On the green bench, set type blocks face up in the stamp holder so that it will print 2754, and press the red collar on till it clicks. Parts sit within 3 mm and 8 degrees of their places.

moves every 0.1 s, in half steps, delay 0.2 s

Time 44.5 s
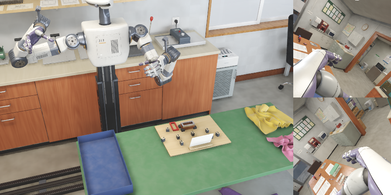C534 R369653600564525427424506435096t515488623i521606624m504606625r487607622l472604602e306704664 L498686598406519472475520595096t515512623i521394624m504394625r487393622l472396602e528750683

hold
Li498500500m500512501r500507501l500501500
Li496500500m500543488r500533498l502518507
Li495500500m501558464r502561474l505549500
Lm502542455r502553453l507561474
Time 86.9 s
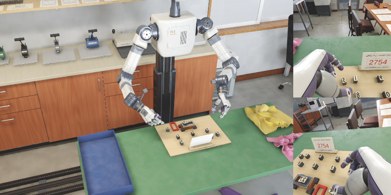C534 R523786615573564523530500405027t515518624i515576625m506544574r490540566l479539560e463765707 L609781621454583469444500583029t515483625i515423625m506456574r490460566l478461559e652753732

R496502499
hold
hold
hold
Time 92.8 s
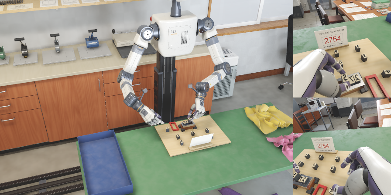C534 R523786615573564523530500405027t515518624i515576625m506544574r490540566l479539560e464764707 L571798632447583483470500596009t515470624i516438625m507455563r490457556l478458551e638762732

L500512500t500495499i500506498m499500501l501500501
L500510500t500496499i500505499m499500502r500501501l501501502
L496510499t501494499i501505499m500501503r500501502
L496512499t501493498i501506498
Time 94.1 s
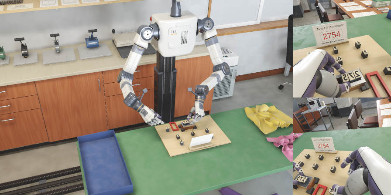C534 R523786615573564523530500404027t515518624i515576625m506544574r490540566l479539560e464765707 L570803632446583483470500596009t516471624i516438626m506456566r490458559l478459553e637763733

R520512527500544506500 Lt500503500i500497500l500500499
R520510527499554508500e535536586 L502498501t500505500i500495500
R520510527498560510500e568544590 L514482503499500504500t500512500i500486500m500500502r500501503l501501502
R519508522500562511500e596544584 L533464508498500506500t500509500i500489500r500501505l501502503
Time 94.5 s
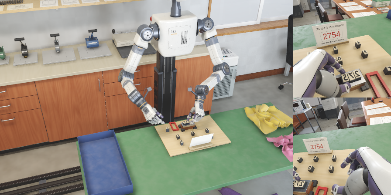C534 R527789620573568499498501400027t515518624i515576625m506544574r490540566l479539560e466770720 L570802632446583483471500596016t516475624i516433626m506456565r490458558l478459553e637763733

R518510520501562509500e596534573 L560454517498500510500t500505500m500501507l501502503
R518510520503562510500e589522560 L581454523497500514500m500500506r500499503l501501503
R518510520505562510500e583514547 L594460523495500518500m500500505r500500502
R519508518505562508500e584510532 L598464525495500518500m500500503r500500502l500500502
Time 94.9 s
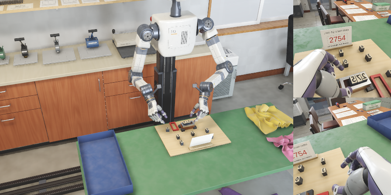C534 R529791622564572474462500408027t515518624i515576625m506544574r490540566l479539560e484777735 L580795635442579482470500595028t515483624i515424626m506457571r490459563l479461556e647760737

R518510515505562508500e578506519 L600470525495500518500
R518512513508562507500e570502503 L600474525495500518500r500500502l500500501
R519512512508562507500e557500481 L589480524495500518500r500501501l500499501
R519514512508562507500e544500463 L576484519495500513500r500501501
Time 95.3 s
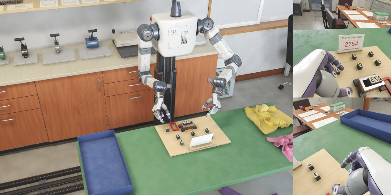C534 R532793625541577451423501436027t515518624i515576625m506544574r490540566l479539560e499778740 L602787641432570479470500595028t515483624i515424626m506457574r490459565l479462559e663752748

R517516511509564505500e538498446 L557494513496500509500
R518516509509562504500e535496432 L538500508497500507500
R515514506509554504500e529492430 L518502505
R513516505509546504500e526490433
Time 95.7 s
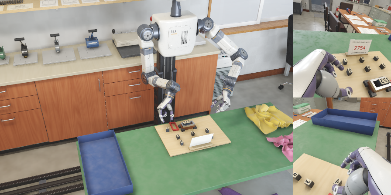C534 R534795627516580442404501473027t515518624i515576625m506544574r490540566l479539560e507778731 L612786643427564477470500595028t515483624i515424626m506457574r490460566l478461559e672745753

R508516501508534501500e520490448 L500500500
R503516499506524500500e514492463 L500500500
R501510498504512501500
hold
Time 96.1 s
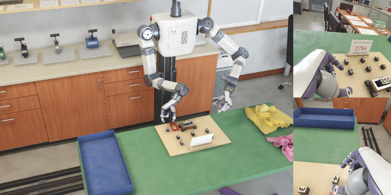C534 R535798627503583444400500495027t515518624i515576625m506544574r490540566l479539560e511776721 L613786643427564477470500595028t515483624i515424626m506457574r490460566l478461559e673744754

hold
hold
R498520493t500504500i500497500e487500489
R497538486t501518497i502484497m500500498r500500498l500500498e476500478
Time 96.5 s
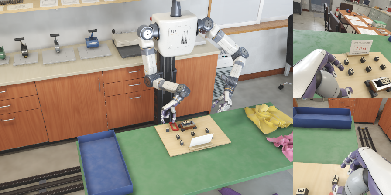C534 R535799627502583444400500496027t515518624i515576625m506544574r490540566l479539560e511776720 L613786644427564477470500595028t515483624i515424626m506457574r490460566l478461559e673744754

R494546483t500505500i500496500m500500499r500500499l501500500e477498481
R497540486t501517496i502484497m500500498r500500498l500500498
R497528490t499493502i499505502m500500501r500500501l500500501
R500518496
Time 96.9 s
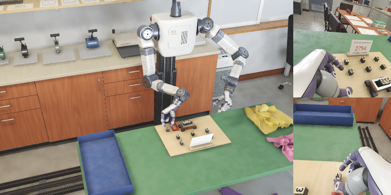C534 R534807624502583444400499496005t516533622i517562623m506543573r490540565l479539558e508775717 L613786643427564477470500595028t515483624i515424626m506457574r490460566l478461559e673744754

R499510497t499488502i498510502
Rt500496500i499504500
Ri500501500
hold
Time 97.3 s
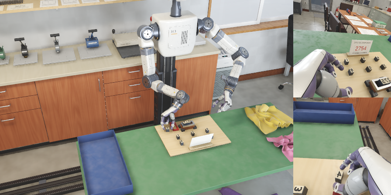C534 R534809624502583444400500496022t515521625i515572626m506543574r490540566l478539560e508775717 L613786643427564477470500595028t515483624i515424626m506457574r490460566l478461559e673744754

hold
Rt500505500i500494500
R499500497
Rt500505500i500494500
Rt500504500i500495500
Rt500504500
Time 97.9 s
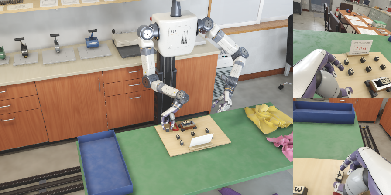C534 R534809623502583444400500496014t515526624i515567626m506543574r490540566l478539560e508775716 L613786644427564477470500595028t515483624i515424626m506457574r490460566l478461559e673744754

Ri500495499
Rt501510497i502488496m500500498r500501498l501500498
R504486501500494500500t501515495i502483494m500500497r500500497
R507460503500488500500t501513496i502487496m500500497r500500497l501500497
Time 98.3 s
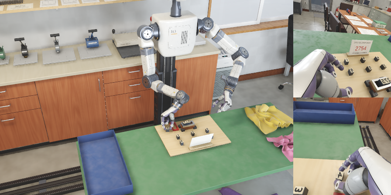C534 R534809623502583444400500496009t515529625i516563626m506543574r490540566l478539560e508775716 L613786644427564477470500595028t515483624i515424626m506457574r490460566l478461559e673744754

R518440505500474500500t501515496i502486496m500500497r500500497
R527436508500456500500t502516495i503485495m500500497r500500497l501500497e452504501
R537444510500442500500t501515496i502485495m500500497r500500497e418498484
R539458511500438500500t501512497i501488496m500500497r500500497l500500498e406490472
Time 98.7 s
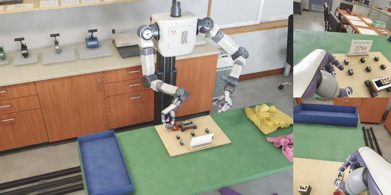C534 R538799624512583445402500478008t515530624i516562625m506544569r490540562l479539556e503776717 L613786644427564477470500595028t515483624i515424626m506457574r490460566l478461559e673744754

R541470509500436500500t501510498i501489497m500500497r500501497l500500498e415488476
R541480509501436498500t501509498i501491498m500500497l500501498e428488485
R543484510501434498500t501508498i501492498m500500497r500501498l500501498e435486486
R543486510500434500500t501506498i501494498m500501498e436480482
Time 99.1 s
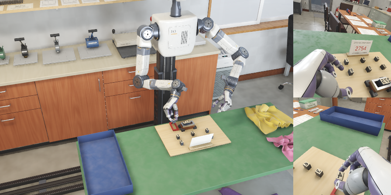C534 R546792626531583454417500444008t515529624i515562625m506544566r490540559l479539553e487774713 L613786643427564477470500595028t515483624i515424626m506457574r490460566l478461559e673744754

R542490508500436500500t501504499i501496499m500501500r499502500l500501500e439476475
R543492506501436498500t501503499i501497499m500500502r499501501l500501501e444472468
R543496506501436498500i500497499m500499503r500500502l500500502e448468463
R545498506501436498500t500504499i500496499e452464458
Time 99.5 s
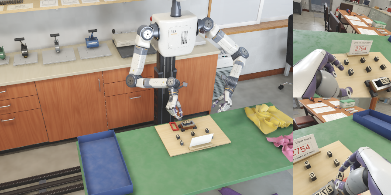C534 R556790629549583475455500411010t515529624i516562626m506544565r490542558l478541552e475769708 L613786644427564477470500595028t515483624i515424626m506457574r490460566l478461559e673744754

R543502506501436498500t500507498i500493498m500500501e459460450
R545506506501436498500t501511497i502490497m500501499r500501499l500500499e468458445
R541510505500440500500i502489496m500501498r500501498l500501498e477458444
R537514504500448500500t501512497i502488496m500501498e488462448
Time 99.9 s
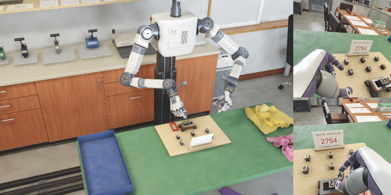C534 R564790632555583496492500400009t515529624i515562625m506544566r490542559l478540554e467762698 L613786644427564477470500595028t515483624i515424626m506457574r490460566l478461559e673744754

R530518501501460498500t501513497i502487496m500501498r499501498e495470457
R522520500501472498500t501517495i502484495l500500499
R511518500501484498500m500500499
Rt501514496i502486495m500500499r500500499
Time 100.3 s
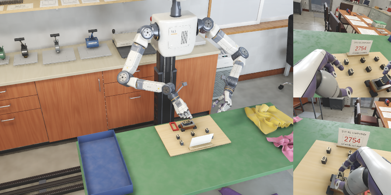C534 R572794634554583515527500404008t515530624i516562625m506545564r490543557l478541552e466756690 L613786643427564477470500595028t515483624i515424626m506457574r490460566l478461559e673744754

R500502500500498500500t502511497i502488496
Rt502509498i502490497
Rt501508498i501491498
R501502498i501492498
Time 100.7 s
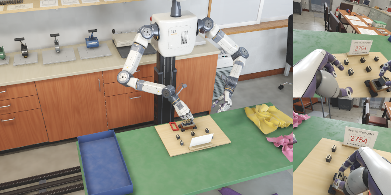C534 R572795634553583517530500405009t515530624i516562625m506545563r490543556l478541551e466755689 L613786644427564477470500595028t515483624i515424626m506457574r490460566l478461559e673744754

R500504496499500497500t500507498i501493498
R500506494497500497500t500506499i501494498m500500501
R498508495497500497500t500504499i500495499m500499502r500500501l501500501
R499510497i501496499m500499503r500499502l501500502
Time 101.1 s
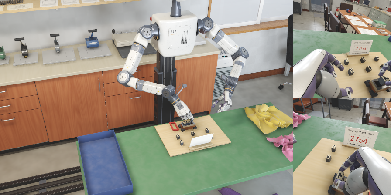C534 R572795633554582516530499405009t515529624i515562625m506545563r490543556l478541551e466756689 L613786643427564477470500595028t515483624i515424626m506457574r490460566l478461559e673744754

R500514500t501506499i501495499r500499502
R502518501t501504499r500499502l501499502
R499518502i500496499m500500501
R498514499m500500502r500500501
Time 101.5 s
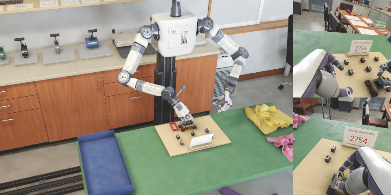C534 R572798633555582516530498405009t515529624i516563626m506544566r490542558l479541553e466756690 L613786643427564477470500595028t515483624i515424626m506457574r490460566l478461559e673744754

R498510499t500503499r500500501l500500501
R500510500t500505499
R500510500i501495499
R500512500t500507498i501493498m500500499r500500499l500500499
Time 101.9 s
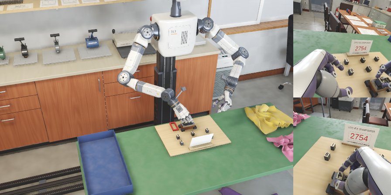C534 R572800633555582516530498405009t515529624i515562626m507544567r490542560l478540554e466757691 L613786644427564477470500595028t515483624i515424626m506457574r490460566l478461559e673744754

R500514500t500508498m500500498r500501498
R500510500l500501498
Ri501493498
Rt500508498i501492498m500501499r500500499
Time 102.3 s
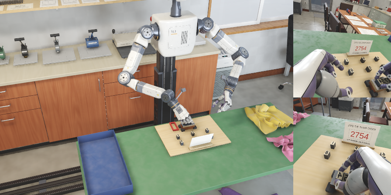C534 R572803633555582516530498405009t515529624i515562626m507544566r490542559l478540553e467758691 L613786643427564477470500595028t515483624i515424626m506457574r490460566l478461559e673744754

Rm500501498r500500499
Rl501500499
hold
Rt500506499i501494498
Rt500503499i501497499
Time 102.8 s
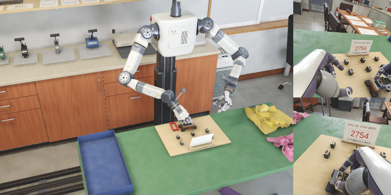C534 R572803633555582516530498405009t515529624i515562626m507545564r490542557l479541552e467758691 L613786643427564477470500595028t515483624i515424626m506457574r490460566l478461559e673744754

Rt500499500i500501500l500500501
Rt500497500i499502500
Rt500496500i499504500
Rt500487500i500514500m500500502r500500502l500499502
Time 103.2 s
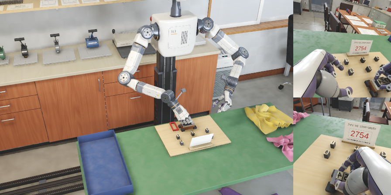C534 R572803633555582516530498405012t515528624i515564626m507545564r490542557l478541552e467758691 L613786643427564477470500595028t515483624i515424626m506457574r490460566l478461559e673744754

Rt500477500i500524500m500499507l500500503
Rt500469500i500531500m500499506r500497504l500499505
Rt500474499i500528498m500500506r500497504
Rt500484498m500500504r500498504l501499503
